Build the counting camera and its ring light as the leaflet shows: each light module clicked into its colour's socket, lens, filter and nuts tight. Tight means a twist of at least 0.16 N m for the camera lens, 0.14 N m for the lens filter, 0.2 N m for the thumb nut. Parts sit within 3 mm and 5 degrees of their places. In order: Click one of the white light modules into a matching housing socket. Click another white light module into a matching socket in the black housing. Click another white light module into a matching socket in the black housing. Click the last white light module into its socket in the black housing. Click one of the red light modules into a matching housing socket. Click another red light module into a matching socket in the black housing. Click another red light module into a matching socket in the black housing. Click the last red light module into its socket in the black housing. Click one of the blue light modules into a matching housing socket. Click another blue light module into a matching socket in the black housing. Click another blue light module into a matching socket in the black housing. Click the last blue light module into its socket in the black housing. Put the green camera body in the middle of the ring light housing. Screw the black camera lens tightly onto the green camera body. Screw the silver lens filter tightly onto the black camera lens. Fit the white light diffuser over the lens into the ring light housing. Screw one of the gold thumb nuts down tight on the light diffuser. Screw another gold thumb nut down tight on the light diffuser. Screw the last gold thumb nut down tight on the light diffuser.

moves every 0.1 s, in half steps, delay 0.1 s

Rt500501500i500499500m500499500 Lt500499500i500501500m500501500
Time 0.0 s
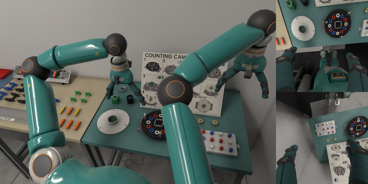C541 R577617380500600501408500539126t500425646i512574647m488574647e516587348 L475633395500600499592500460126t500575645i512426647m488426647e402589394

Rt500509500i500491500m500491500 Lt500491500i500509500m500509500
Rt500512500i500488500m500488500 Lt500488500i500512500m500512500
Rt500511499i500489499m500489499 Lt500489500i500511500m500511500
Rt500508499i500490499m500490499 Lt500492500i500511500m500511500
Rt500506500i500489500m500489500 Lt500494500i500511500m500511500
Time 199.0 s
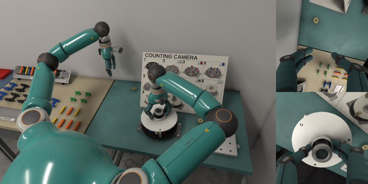C541 R507673409500600500593500536050t500465645i512532646m488533646e553622349 L448653477500600500495500400049t500534645i512468646m488467646e383616450

R500506500
R500508500
R500510500
R500510500
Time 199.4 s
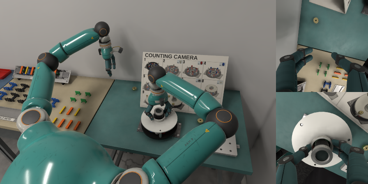C541 R507674409500600500593500536050t500465645i512532646m488533646e553623349 L448653477500600500495500400049t500534645i512468646m488467646e383616450

R500510500
R500510500
R500510500
R500508500
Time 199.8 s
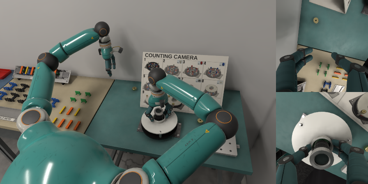C541 R507677409500600500593500536050t500465645i512532646m488533646e553624349 L448653477500600500495500400049t500534645i512468646m488467646e383616450

R500504500
hold
hold
R500500500
hold
hold
hold
R500500500
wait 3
R500502500t500520495i500484496m500483496 L508494502500498500500t500499500i500501500m500501500
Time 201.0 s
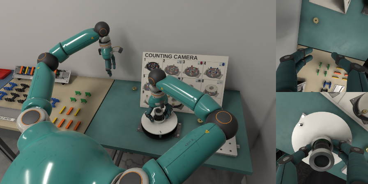C541 R507677409500600500593500536050t500465645i512532646m488533646e553624349 L448653477500600500495500400049t500534645i512468646m488467646e383616450

R500504500t500506499i500495499m500495499 L519494504500492500500e521488499
Rt500499500i500501500m500501500 L541514510500470500500e537486498
R500502500t500498500i500502500m500502500 L562540516500444500500
R500486500t500497500i500503500m500503500 L577560521501426502500
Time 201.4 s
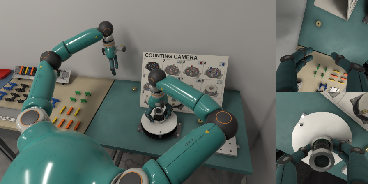C541 R507677409501600500593499536054t500463645i512534646m488535646e553625349 L456656479500600499517499401048t500533645i512468646m488468646e390615450

R502464499t500496500i500505500m500504500 L582568522503420501500
R510434494t500494500i500507500m500506500 L575580519502436499500
R523416483t500496500i500505500 L562588516502460499500
R549420465 L543590513500480500500
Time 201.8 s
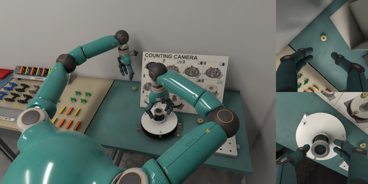C541 R510665407500600500593499536065t500458645i512540646m488540646e553619347 L472673484500600500559500419048t500533645i512468646m488468646e406622450

R575440446 L529586508
R594468435 L514568503
R599492431e536494402 L504546500
R594508432 L500522500
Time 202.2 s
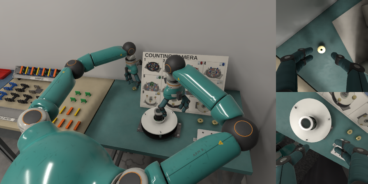C541 R528657394500600500593500536066t500457645i512541646m488541646e561616329 L476687485499600499561500421048t500533645i512468646m488468646e410629450

R585516440
R561526457
R533530477
R514522492
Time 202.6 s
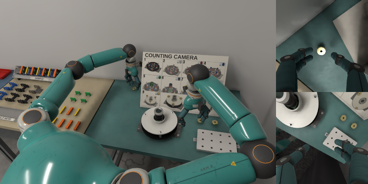C541 R542662385500600500593500536067t500457645i512541646m488541646e565618315 L476688484500600500561500421048t500533645i512468646m488468646e410630450

hold
hold
hold
L503510501502500499500t500496500i500505500m500505500
L504522500
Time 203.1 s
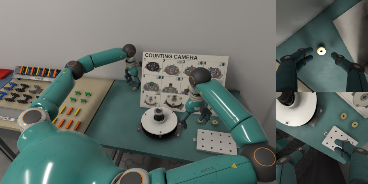C541 R542663385500600500593500536067t500457645i512541646m488541646e565619314 L476689485500600500561500421046t500532645i512469646m488469646e410630450

L502526499t500496500i500505500m500505500
L500520500t500496500i500505500m500505500
L500514500t500496500i500505500m500505500
L500508500t500496500i500505500m500505500
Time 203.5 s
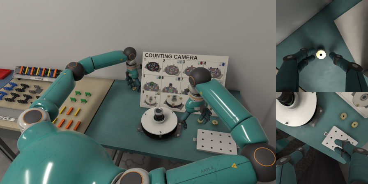C541 R542663385500600500593500536067t500457645i512541646m488541646e565619315 L476693485500600500561500421034t500527645i512476646m488475646e410632450

Lt500496500i500505500m500505500
Lt500496500i500505500m500505500
L500500500t500496500i500505500m500505500
Lt500496500i500505500m500505500
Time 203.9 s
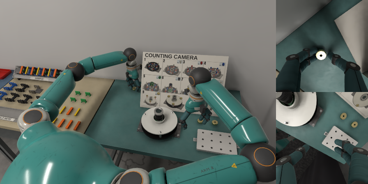C541 R542663385500600500593500536067t500457645i512541646m488541646e565619315 L476694485500600500561500421024t500522645i512481647m488481647e410632450

Lt500496500i500505500m500505500
Lt500501500i500501500m500501500
Lt500495498i500504498m500504498
Lt500490496i500507497m500507497
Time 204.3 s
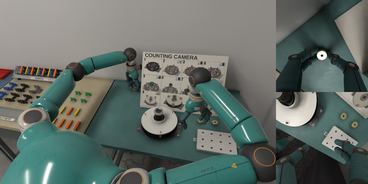C541 R542663385500600500593500536067t500457645i512541646m488541646e565619315 L476694485500600500561500421020t500521645i512484647m488483647e410632450

Lt500486494i500510496m500510496
Lt500487495i500509497
L500498500
L500494500t500488496
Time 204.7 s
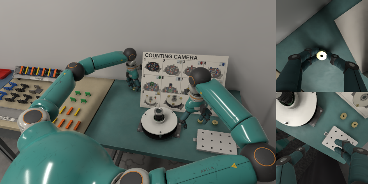C541 R542663385500600500593500536067t500457645i512541646m488541646e565619315 L476694485500600500561500421018t500519644i512484646m488484646e410632450

L497482495
L489470486500502500500
L470468460500506500500
L450472432500510500500
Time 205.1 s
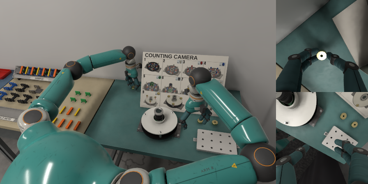C541 R542663385500600500593500536067t500457645i512541646m488541646e565619314 L473688480500600501560500420018t500519644i512484646m488484646e405629451

L443472408500514500500
L453472395500516500500
L482468388498516501500e466472498
L515466387498516501500
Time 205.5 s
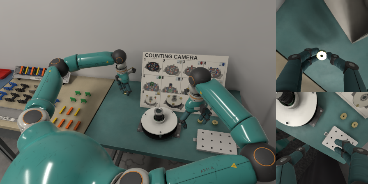C541 R542663385500600500593500536067t500457645i512541646m488541646e565619314 L465682459501600501550501414017t500519644i512484646m488484646e390624452

L542464389498516501500
L559466395498516501500
L568464401498516501500
L571466406498516501500
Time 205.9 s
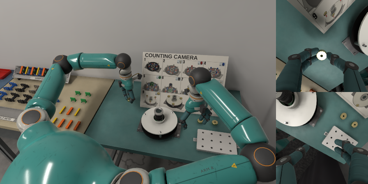C541 R542663385500600500593500536067t500457645i512541646m488541646e565619315 L476675437500600501540501408017t500519644i512484646m488484646e403620450

Re500500500 L571468413498514501500e587478474
L563474420500512500500
L549482439500508500500
L531492459
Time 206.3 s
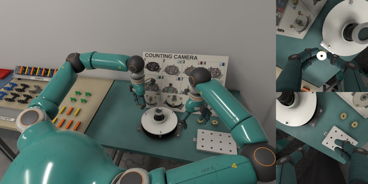C541 R542663385500600500593500536067t500457645i512541646m488541646e565619315 L490669420500600501532501405017t500519644i512484646m488484646e420617445

L516496481499502498500
hold
hold
hold
L498512501
